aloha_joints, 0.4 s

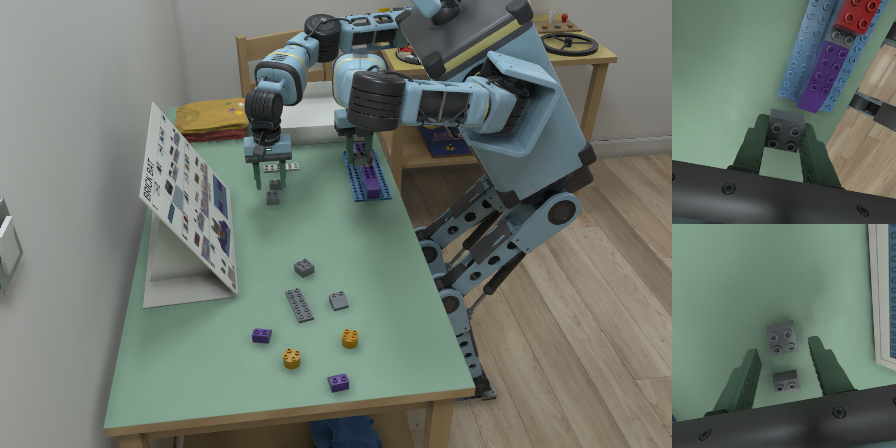R joints 124 -6 -106 59 101 -78 -27, 564 66 55, -1 0 -100, 100 1 -1, 49. L joints 140 30 -105 132 -81 76 15, 348 94 126, 1 0 -100, -99 -11 -1, 31. Torso joints 344. Base. Camera 559 1457 893, -9 -81 -57, -99 12 -1
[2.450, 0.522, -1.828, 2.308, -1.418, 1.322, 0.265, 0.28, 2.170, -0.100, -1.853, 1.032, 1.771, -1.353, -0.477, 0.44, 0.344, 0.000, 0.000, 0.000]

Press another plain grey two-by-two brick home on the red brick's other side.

[2.420, 0.231, -1.791, 2.227, -1.431, 1.279, 0.397, 0.00, 2.167, -0.103, -1.855, 1.029, 1.767, -1.349, -0.475, 0.44, 0.345, 0.000, 0.000, 0.000]
